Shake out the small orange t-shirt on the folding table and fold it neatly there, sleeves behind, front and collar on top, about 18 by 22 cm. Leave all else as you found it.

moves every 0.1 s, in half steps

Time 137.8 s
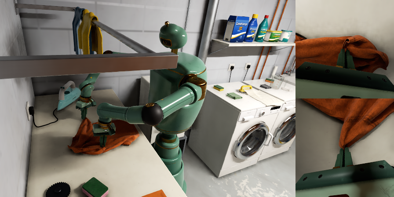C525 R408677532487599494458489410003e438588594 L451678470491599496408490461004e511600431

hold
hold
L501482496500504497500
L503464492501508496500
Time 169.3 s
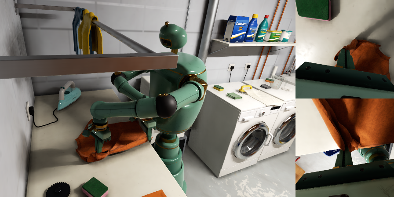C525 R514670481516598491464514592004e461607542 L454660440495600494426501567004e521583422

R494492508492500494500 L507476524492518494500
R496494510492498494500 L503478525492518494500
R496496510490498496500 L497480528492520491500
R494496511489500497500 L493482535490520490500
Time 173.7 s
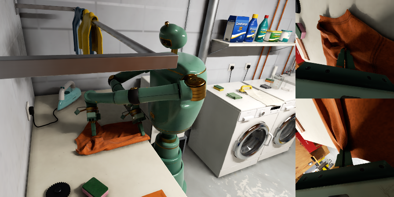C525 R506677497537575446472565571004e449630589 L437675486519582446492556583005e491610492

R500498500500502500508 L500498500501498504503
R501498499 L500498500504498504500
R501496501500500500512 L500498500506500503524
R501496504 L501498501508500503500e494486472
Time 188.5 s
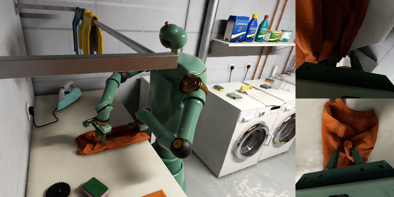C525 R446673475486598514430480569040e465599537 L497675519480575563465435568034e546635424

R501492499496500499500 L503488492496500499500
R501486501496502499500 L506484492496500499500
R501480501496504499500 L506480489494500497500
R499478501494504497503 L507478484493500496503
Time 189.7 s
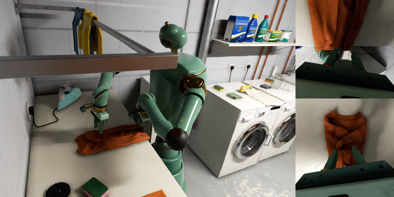C525 R443657478492600503440493580046e455589547 L501658506489590543460457581043e538618418

R494478511496508499500 L499474479
L501490493496502499505
R500498500 L501500499499500499500
hold
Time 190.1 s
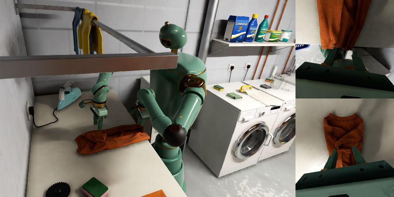C525 R442654479492600501443494582046e453587550 L501655503490592537459462583048e535615418

L499500501500500500497
hold
hold
hold
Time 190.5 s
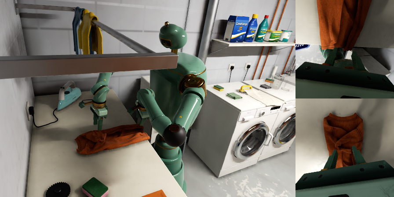C525 R442654479492600501443494582046e453587550 L501655503491592537459462583045e535615418

R493498513499512499504 L496496476496492496500
R483496525496524499500 L490494450492482491503
R480496528496528499500 L488496442490478490500
R481498527496528499500 L485496442492478491500
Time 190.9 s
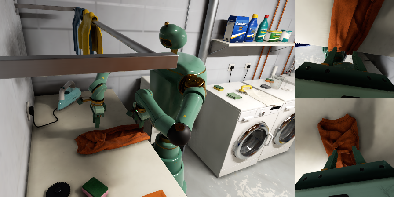C525 R439654484493600500458497591046e450587554 L498654493492595531447469579048e539611415

R481498524496528499500 L482496442492478491500
R480498523496528499500 L479496445492478491500
R479498521496530499500 L476496448492476491500
R482498518496530499500 L473494450493476493505
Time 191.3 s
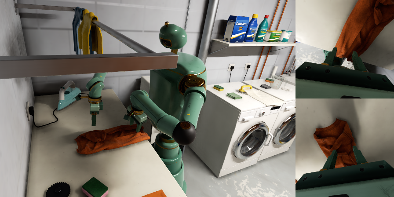C525 R434653488494600498479501598050e447588560 L493654481493597524432477570048e543608413

R480498514497530497500 L471496453492474494500
R482498510497530497500 L466498455492474494497
R482498510497532497500 L462500456494474494500
R480498511494532497500 L461500457493472496500
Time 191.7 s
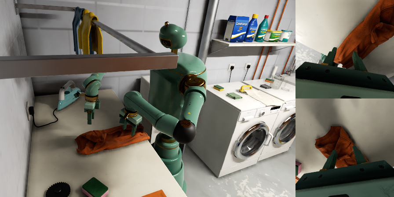C525 R431653490496600497500503600050e445589563 L487653472493598519420483558050e542606412

R479498510494532497500 L456500456493470496500
R480498508497534497500 L451500456494470497500
R480498506499536496500 L448500456494468497500
R480498506499536496500 L446500457494468497500
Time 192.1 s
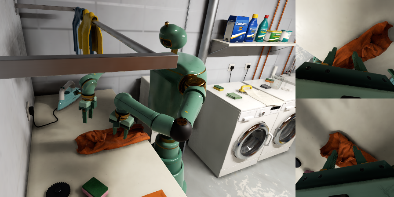C525 R426653492498600495529506596050e444590565 L474654461493599513407489536050e538605414

R482498504497534497500 L446500463496468499500
R482498501497534497500 L445498467496470499500
R483498497499534496500 L445498473497470497500
R484500496499532496500 L446498477497470497500
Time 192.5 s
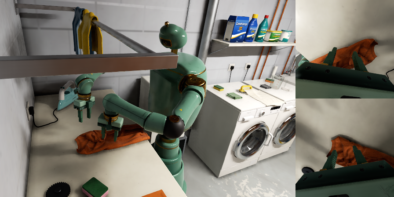C525 R422653492499600494553506585050e445591564 L462654455493599509401492513050e531604417

R484500493497532497500 L445500481497470497500
R487498490497532497500 L441500488497468497500
R487498490500532497500 L439500493497468497500
R487498490500532497500 L439498495499470499500
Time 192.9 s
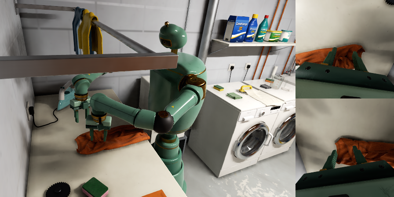C525 R419653490500600493572505569050e446592561 L449654452494600506401495490050e521603423

R489498489499530496500 L442498498499472499500
R490500490497526497500 L445496501497472500500
R493500490499524499500 L449496503497476500500
R492498491501522499500 L458498503497480500500
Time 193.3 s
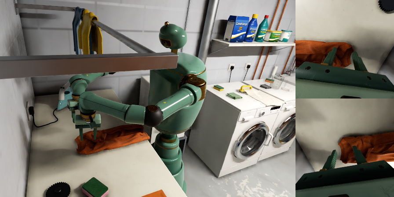C525 R417653488501600492585503553050e449593557 L437653452495600504404496471050e511602431

R493498490501518499500 L463500503499482499500
R494500489500516497500 L466498503499482499500
R496500490500514497500 L469498506499484499500
R496498493501512499500 L475498506499488499500
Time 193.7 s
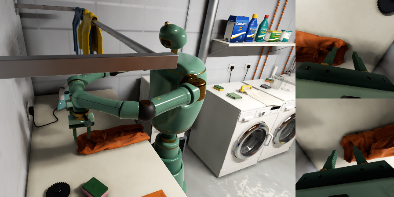C525 R415653486502600493590501543050e452593551 L430653452497600503409498459050e504601439

R499498496501508499500 L486498506
L497498503500498500500
hold
hold
hold
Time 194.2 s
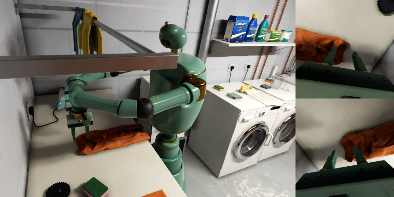C525 R415653485503600493591500541050e454594548 L428653452497600503410498457050e502600442

L500500500
hold
R501498501
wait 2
L501500501
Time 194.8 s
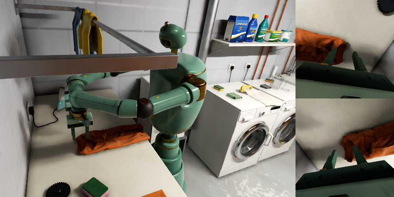C525 R415653485503600493591500541050e454593549 L428653452497600503410498457050e502600442

R501508501e493510507 L503512500e500504494
R501526501e486524511 L503528500e500516489
R500542500e482536510 L500542500e497530486
R499552499e480542508 L499550499e497540486
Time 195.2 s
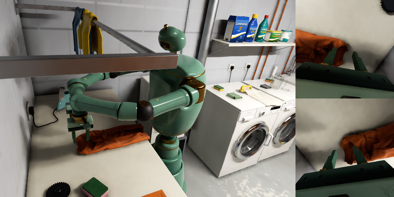C525 R415658485503600493591500541050e451598550 L428659453497600503410498457050e502604440

R500552500e480542508 L500552500e497542486
R501540501e480536511 L501542501e497536486
R501532501e480532511 L501532501e497532486
R501534501e482532510 L503532500e496532484
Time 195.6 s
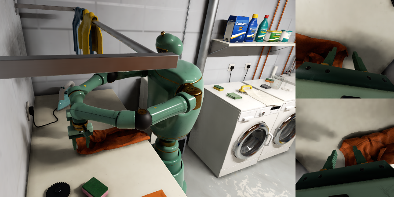C525 R415668485503600493591501541050e447607552 L428669452497600503410498457050e501612437

R501534501e480532508 L503534500e496532484
R501526501e479526510 L500526500e496528484
R501512501e482516510 L501512501e497516486
R503500500
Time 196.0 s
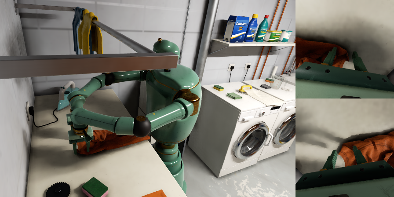C525 R415674485503600493591500541050e443612555 L428675452497600503410498457050e501618433

L503496500
hold
hold
R499502501500500500503 L499502501500500500503
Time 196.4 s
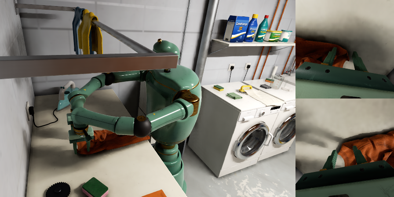C525 R415674485503600493591500541050e443612555 L429675452497600503410498457050e501617433

R496504501500500497503 L496502504501500496500
R493506501501500496492 L493502510503500494494
R490508501503500494500 L490502510504500493500
R490510501503498494500 L491504508503500492500
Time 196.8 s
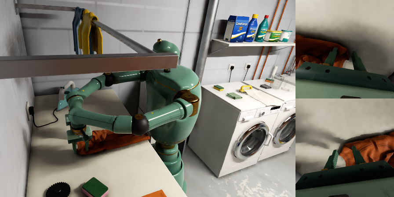C525 R413675486506600494591497541045e444613552 L427675454501600505410503457046e498617437

R496510501 L494506506
R500510500 L499510504
R500510500 L501512501
R500512500 L501512501
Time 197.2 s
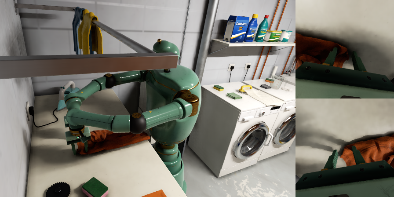C525 R413677486507600495591496542045e446615550 L426677454503600505410505457046e496618439

R500512500 L501512501
R501512499 L501512501
hold
hold
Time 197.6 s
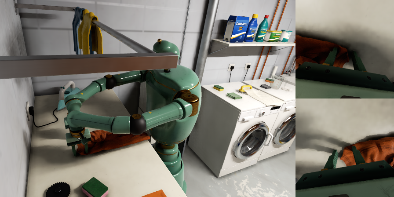C525 R413679485507600495591496542045e446616549 L426680455503600505410505457046e496619440

hold
R501504501500500500495 L503502500500502500494
R503504503499500501489 L504500501500502500488
R504504504 L504500501500500503500
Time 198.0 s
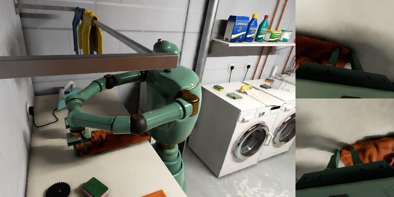C525 R413679486507600495591496542034e446616550 L427679455503600505409505458034e496619439

R503504503500502500494 L504502501500500503494
R504504501 L506502500
R506504503499500501494 L504502501500500500494
R506504503 L504502501
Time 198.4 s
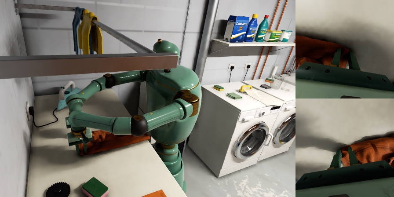C525 R414679486506600494591497541022e444616552 L428679455502600505409504458023e498620438

R506506503501500501494 L504502501499500501494
R506504503 L504504501
R507504501500500500494 L504504501499500501493
R506506503 L506502503
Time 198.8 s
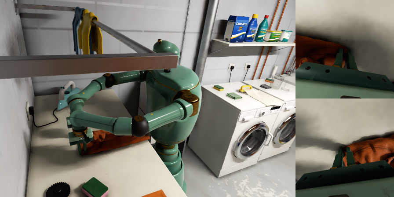C525 R415679486506600495591497541012e444615553 L429679456501600505409503458013e498620436

R507506504500500500495 L506504503500500500495
R507504504 L504504501
R506506503501500501500 L504504501499500501500
R506506503 L504504501
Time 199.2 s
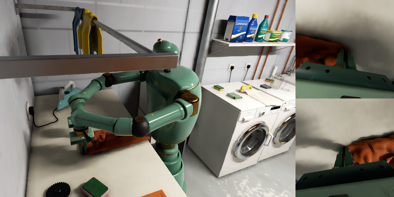C525 R416679487505600495591497541006e443615555 L429679456500600504409502458008e499620435

hold
R503506503 L503504500
hold
hold
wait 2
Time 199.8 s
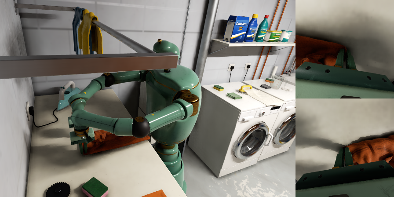C525 R417679487505600495591497541006e442615555 L430679456500600504409502458008e500620435

R500502500500500503500 L501502499500498503500
R496498499499500504500 L500498497499498504500
R492496497499502507500 L497496494497498506500
R490494496499502507500 L494494494496500507500
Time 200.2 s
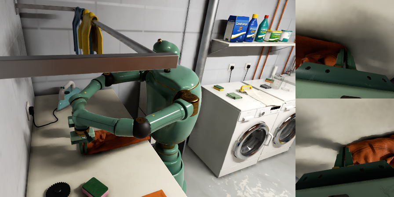C525 R416679487502600494591501541005e442614556 L429679456497600503410499457008e501620434

R490496496496500507500 L492496494497500508500
R486496494494500508500 L486496494496500510500
R482496493494500511495 L482498493494500511500
R480498491493500513500 L479498490496500513500
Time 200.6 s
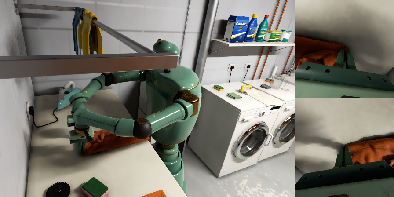C525 R413678485495599491591508541002e442614557 L426678454490599500410491457008e501620433

R480498491491500511500 L477498489496500513500
R477498491491500511500 L476498490496500513500
R475500491494500511500 L477498491496500513500
R476500490494500511500 L479500490496498513500
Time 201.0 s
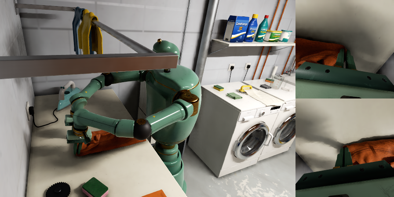C525 R408678483487598485590518540002e441614557 L421677452481598497411481458007e501621433

R480498491494502511500 L480500489496500513500
R482500493494502511500 L482500490494500511500
R482500493496500513500 L482500493494500511500
R482500493496498513500 L482502493494500511500
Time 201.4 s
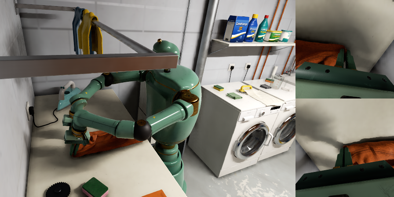C525 R403678481479596482588527538002e441615558 L417677450472596493413472458007e502622433

R480500491494498511500 L482502490494500511500
R480500491494500511500 L483500491494502511500
R483500491496500510500 L483500491494502511500
R484500493496498510500 L486502491496500510500
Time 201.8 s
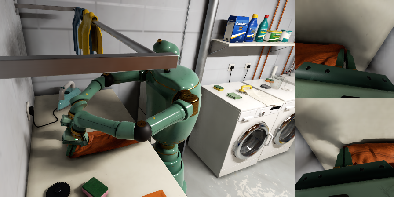C525 R400678480472594478586535538002e441616557 L413677448465593490415465460007e502623433

R490500496 L492502494497500506500
R496500499500500503500
hold
hold
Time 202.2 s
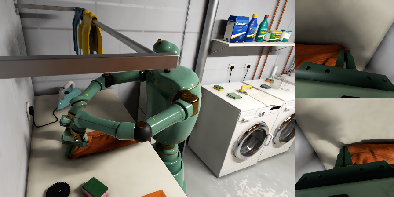C525 R398678479469592477584538538002e441616557 L412678447462592489417461461007e502624433

hold
hold
R500502500 L500500500
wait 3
R499494501 L500494500
R499480501499500501500e504484501 L500480500499500501500e503486506
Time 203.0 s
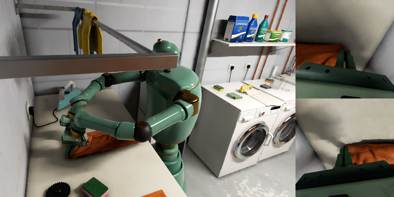C525 R398677479469592477584538538002e441616557 L412677447462592489417461461007e502624433

R500462500e513470499 L501462499e506470511
R503448500e518460496 L503448500e506456514
R504444501e517456494 L504444501500500500495e504454513
R501454501e517460494 L500454500e503458514
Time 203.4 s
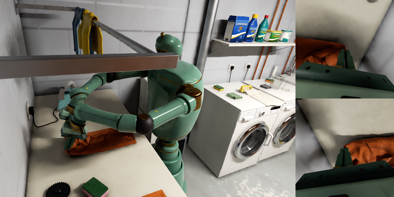C525 R398666479468592477584539538002e445608557 L412666447462592489417460461005e503615435

R500462500e518464493 L499462501e503460514
R500462500e518464490 L500460500e503460514
R501460501e518462490 L503458500e503460514
R501466501e521466487 L501468501e503462517
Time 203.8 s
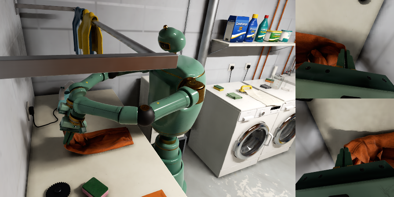C525 R398658479468592477584538538002e449600555 L412657447462592489417461461005e504606438

R500482500e518478487 L499484501e500474514
L500496500500500500500
hold
hold
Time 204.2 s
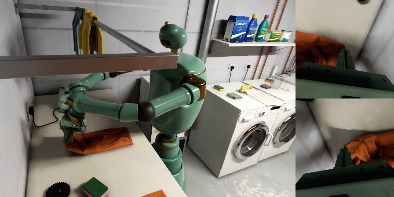C525 R398657479468592477584538538002e451597553 L412657447462592489417461461005e504603440

hold
hold
R501498501
hold
R508496503 L507496504
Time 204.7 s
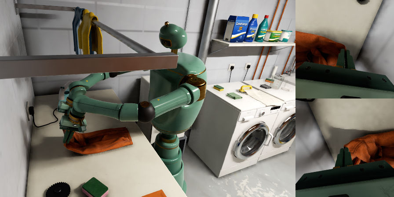C525 R398657479468592477584539538002e451597554 L412657447462592489417461461005e504603440

R524488510501500499500 L523488511
R534482514 L534482517
R537482517 L538482519500500497500
R538486519500498497500 L538486519
